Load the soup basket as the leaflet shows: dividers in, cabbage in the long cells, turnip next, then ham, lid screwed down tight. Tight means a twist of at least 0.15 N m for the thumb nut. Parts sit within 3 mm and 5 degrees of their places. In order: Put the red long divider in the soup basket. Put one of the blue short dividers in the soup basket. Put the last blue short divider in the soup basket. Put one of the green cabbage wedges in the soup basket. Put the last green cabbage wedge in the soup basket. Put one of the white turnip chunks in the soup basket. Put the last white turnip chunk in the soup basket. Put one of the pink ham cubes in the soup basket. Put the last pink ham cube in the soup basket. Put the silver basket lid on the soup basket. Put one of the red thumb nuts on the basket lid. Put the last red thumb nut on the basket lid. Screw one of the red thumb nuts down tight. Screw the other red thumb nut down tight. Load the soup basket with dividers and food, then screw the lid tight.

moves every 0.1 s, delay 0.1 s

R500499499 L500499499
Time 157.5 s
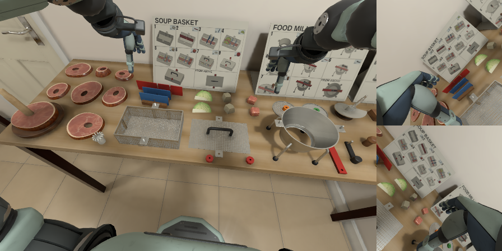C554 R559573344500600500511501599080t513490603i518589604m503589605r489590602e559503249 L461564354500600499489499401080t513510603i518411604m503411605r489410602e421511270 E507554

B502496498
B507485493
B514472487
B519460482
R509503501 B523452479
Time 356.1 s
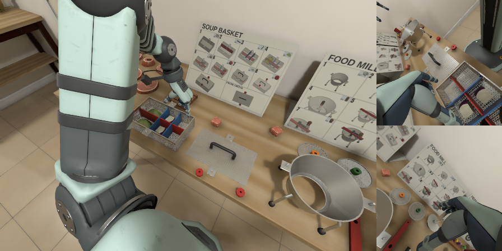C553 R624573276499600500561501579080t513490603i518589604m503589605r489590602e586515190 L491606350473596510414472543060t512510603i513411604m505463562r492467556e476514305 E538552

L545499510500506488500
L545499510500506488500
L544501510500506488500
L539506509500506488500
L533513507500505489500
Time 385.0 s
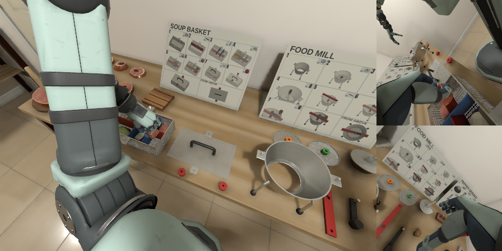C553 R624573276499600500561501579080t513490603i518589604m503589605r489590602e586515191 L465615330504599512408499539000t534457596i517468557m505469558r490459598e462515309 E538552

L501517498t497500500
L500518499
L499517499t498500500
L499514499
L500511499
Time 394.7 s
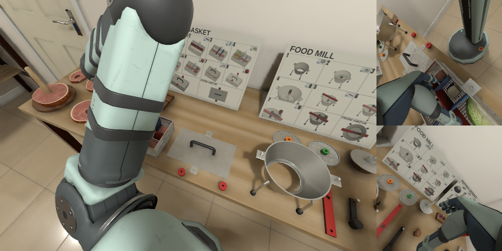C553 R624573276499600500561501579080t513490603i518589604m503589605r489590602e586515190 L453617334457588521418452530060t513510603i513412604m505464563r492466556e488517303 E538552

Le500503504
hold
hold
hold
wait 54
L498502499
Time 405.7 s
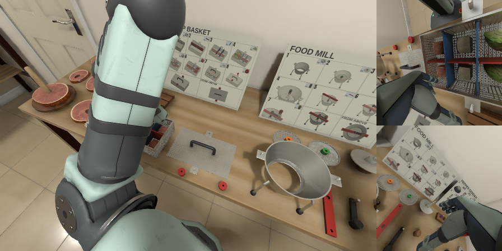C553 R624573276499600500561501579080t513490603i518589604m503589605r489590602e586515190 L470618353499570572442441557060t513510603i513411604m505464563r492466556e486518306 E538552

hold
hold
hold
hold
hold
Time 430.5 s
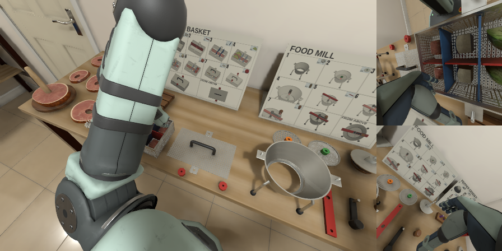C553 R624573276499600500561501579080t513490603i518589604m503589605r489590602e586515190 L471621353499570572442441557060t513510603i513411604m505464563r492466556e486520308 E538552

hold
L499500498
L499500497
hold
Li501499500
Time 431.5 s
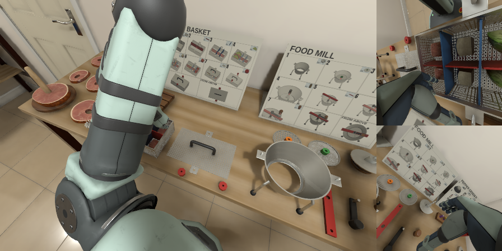C553 R624573276499600500561501579080t513490603i518589604m503589605r489590602e586515190 L470621352499570572442441557060t513510603i513411604m505464563r492466556e486520308 E538552

L499491502
L498480501
L496472498499501500500
L493478491495505497500
L491489485491509493500
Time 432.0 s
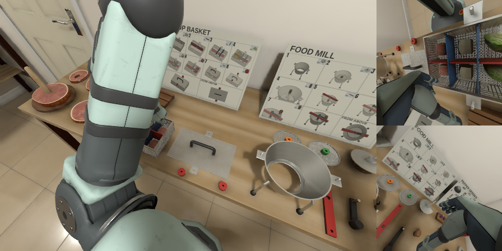C553 R624573276499600500561501579080t513490603i518589604m503589605r489590602e586515190 L469613352501571571443442558060t513510603i513411604m505464563r492466556e485516303 E538552

L489500481487512491500i500499500
L488505479485514490500
L488506478485514489500
L489505479485513490500
L491506482488511492500
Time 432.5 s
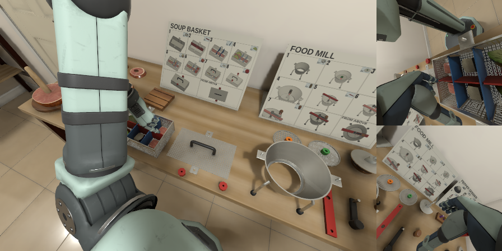C553 R624573276499600500561501579080t513490603i518589604m503589605r489590602e586515190 L465613340529583548451469582060t513510603i513411604m505464563r492466556e469515308 E538552

L495508487491508494500
L499513492495504496500
L502517495
L503519497
L503518498e505513513
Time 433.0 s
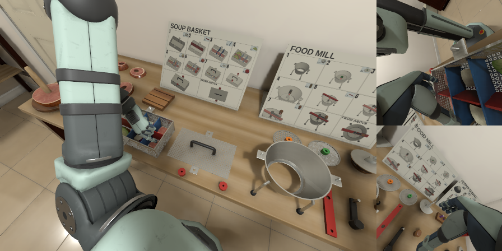C553 R624573276499600500561501579080t513490603i518589604m503589605r489590602e586515190 L464620335540585535458483589060t513510603i513411604m505464563r492466556e460520316 E538552

L501511499
L500503499
hold
hold
hold
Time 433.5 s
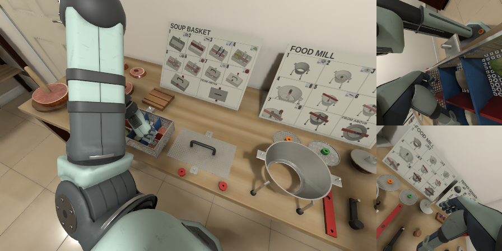C553 R624573276499600500561501579080t513490603i518589604m503589605r489590602e586515190 L465624335539585535458483589060t513510603i513411604m505464563r492466556e461524320 E538552

hold
L501501498
L501502498
L501502498
L500502499
hold
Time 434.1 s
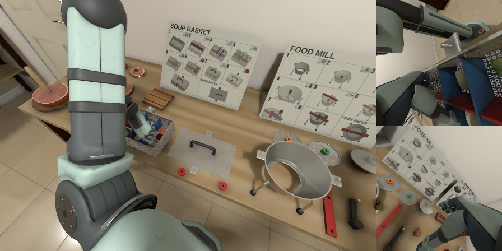C553 R624573276499600500561501579080t513490603i518589604m503589605r489590602e586515190 L465625335539585535458482589060t513510603i513411604m505464563r492466556e462524320 E538552

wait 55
L500500499
L500501499
L499501499
hold
L498499500
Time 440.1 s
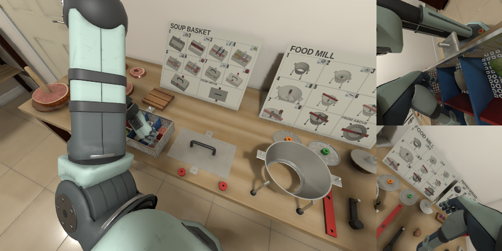C553 R624573276499600500561501579080t513490603i518589604m503589605r489590602e586515190 L465626335539585535458483589060t513510603i513411604m505464563r492466556e462525321 E538552

L497499500
hold
hold
hold
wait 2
L500496499
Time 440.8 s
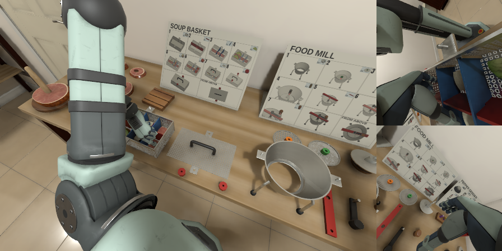C553 R624573276499600500561501579080t513490603i518589604m503589605r489590602e586515190 L464626335539585535458482589060t513510603i513411604m505464563r492466556e461525321 E538552

L500492498
L498483498
L497475500
L498474500498497501500
L501477500496493502500
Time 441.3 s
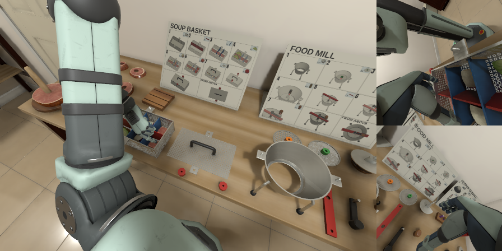C553 R624573276499600500561501579080t513490603i518589604m503589605r489590602e586515190 L464618335539585535457483589060t513510603i513411604m505464563r492466556e461521317 E538552

L503483500492488503500
L505488500489483504500
L506490500488481505500
L506491500488480505500
L505491499488480505500
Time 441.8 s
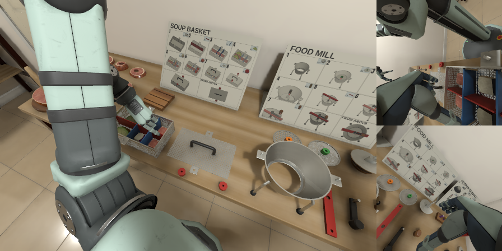C553 R624573276499600500561501579080t513490603i518589604m503589605r489590602e586515190 L466610335523593528436493576060t513510603i513411604m505464563r492466556e460515310 E538552

L505491499489481505500
L506491500488481505500
L506491500488480505500
L505491500488480505500
L505491501489482505500
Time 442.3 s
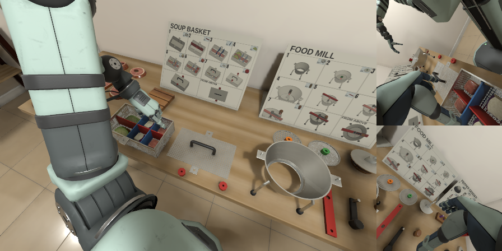C553 R624573276499600500561501579080t513490603i518589604m503589605r489590602e586515190 L468606335506599512412500548060t513510603i513411604m505464563r492466556e460512305 E538552

L504493501491485504500
L503495500493489503500
L501497499496494502500
L500499499
hold
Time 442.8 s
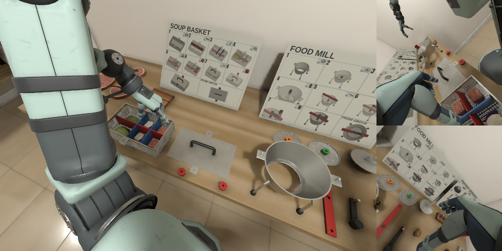C553 R624573276499600500561501579080t513490603i518589604m503589605r489590602e586515190 L470603336499600500404499529060t513510603i513411604m505464563r492466556e459510303 E538552

hold
B500501501
B496508510
B488520525
B480534541
B475543551
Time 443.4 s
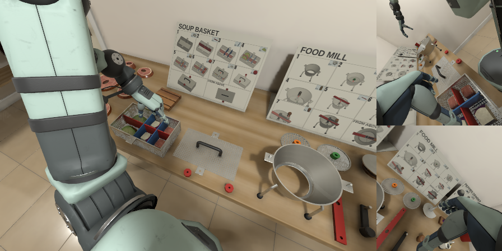C553 R623574276498600500561501579080t513490603i518589604m503589605r489590602e584515189 L469603336498600500404498529060t513510603i513411604m505464563r492466556e459510303 E538552

B473547556
B474544554
B479536545
B486524530
B494511514
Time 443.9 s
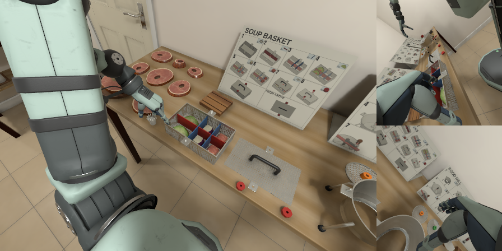C553 R624572275500600499561500579080t513490603i518589604m503589605r489590602e590515188 L471604335500600500404500529060t513510603i513411604m505464563r492466556e465510302 E538552

hold
hold
hold
hold
hold
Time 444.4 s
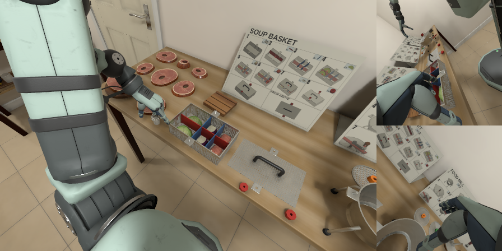C553 R623574276499600500561501579080t513490603i518589604m503589605r489590602e585515191 L470603336499600500404499530060t513510603i513411604m505464563r492466556e459510303 E538552

hold
hold
hold
E492502
E470507
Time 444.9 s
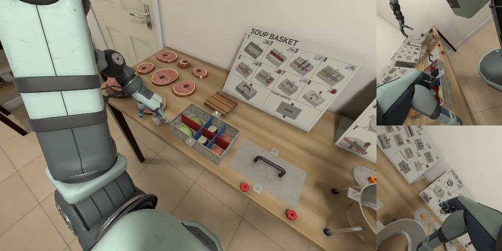C553 R624573276499600500561501579080t513490603i518589604m503589605r489590602e586515191 L470604336499600500404499529060t513510603i513411604m505464563r492466556e459510303 E538552

E444513
E428516
E436515
E459509
hold
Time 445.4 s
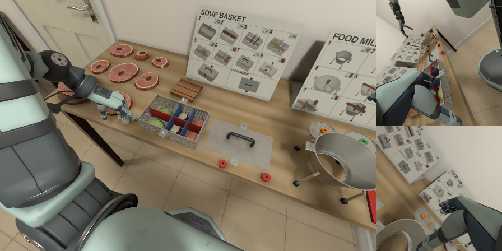C557 R606572310500600500536501593080t513490603i518589604m503589605r489590602e594514218 L442602324499600500400499501060t513510603i513411604m505464563r492466556e441509290 E521556

hold
hold
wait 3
Lt502499500i500499500
Lt521486502i501493497m500500509r500501503
Lt544461494i504485492m498483534r499499520
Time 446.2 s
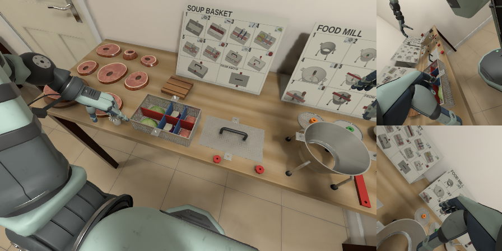C557 R603572315500600500532501595080t513490603i518589604m503589605r489590602e594514222 L438602322499600500400499497060t515509604i513410603m505464563r492466556e438509288 E519556

Lt547437478i508474482m498441540r496469543
Lt522426463i508476481m499414514r494425531
Lt490438465i505485487m501431491r495421507
Lr498448486
Lt485486493i501498497r500483489
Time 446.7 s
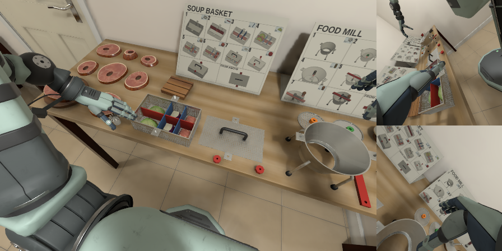C557 R603572315500600500532501595080t513490603i518589604m503589605r489590602e594514222 L438602322499600500400499497026t559421566i521384587m504380594r486392594e438509288 E519556

Li500508505m500503502r500498497
Lt501501501i498528509m500522510r501512506
Lt501503503i498542503m500541508r502531508
Lt506506504i498534495m500544498r502540503
Lt504504502m500527494r502532496
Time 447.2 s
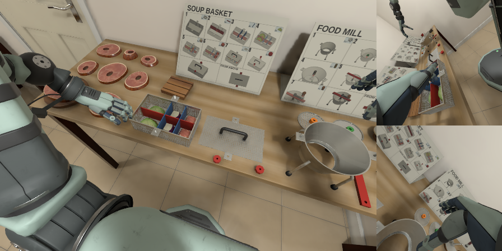C557 R603572315500600500532501595080t513490603i518589604m503589605r489590602e594514222 L438602322499600500400499497000t550416565i520421595m504410601r488408596e438509288 E519556

Li500506497r501519493
Lt501501500i500503498m500504498
Lr500503498
Le497499498
Le490497491
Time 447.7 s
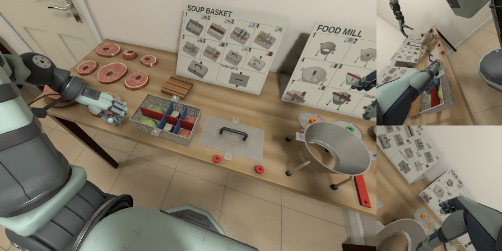C557 R603572315500600499532501595080t513490603i518589604m503589605r489590602e594514222 L438602322499600500400499497000t554420567i519432588m504429594r489434589e438509288 E519556

Le484496485
Le482497483
L503499500e485498487
L518499508e506500503
L535499517e529502520
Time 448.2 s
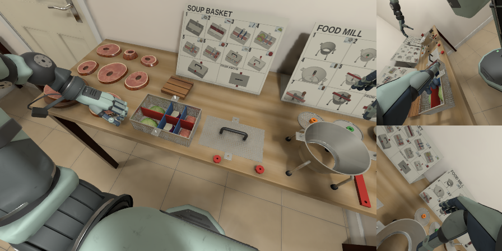C557 R603572315500600500532501595080t513490603i518589604m503589605r489590602e595514222 L439602323499600500400499497000t554420567i519432588m504429594r489434589e431507281 E519556

L547499522e537504523
L552499522e531504516
L552499520
R498498497 L550498520
L549499521
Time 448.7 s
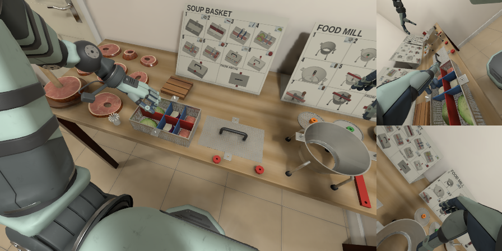C557 R602572314500600499532501595080t513490603i518589604m503589605r489590602e594514221 L464602334499600499400499498000t554420567i519432588m504429594r489434589e446509289 E519556

L548500522
L550501521
L550500518501498499500
L545500512501491499500
L539499507501483500500
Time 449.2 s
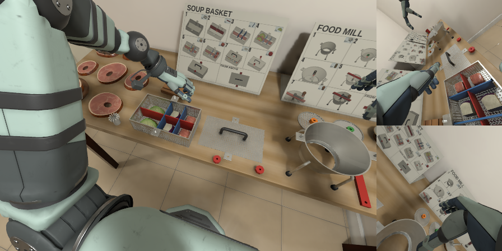C557 R602572314500600499532501595080t513490603i518589604m503589605r489590602e594514221 L491602345499600499400499495000t554420567i519432588m504429594r489434589e457513295 E519556

L535499502501478500500
L533499498501476500500
L532499496501475499500e525495478
L532499496500475499500e521496479
L532500496500475500500e517497481
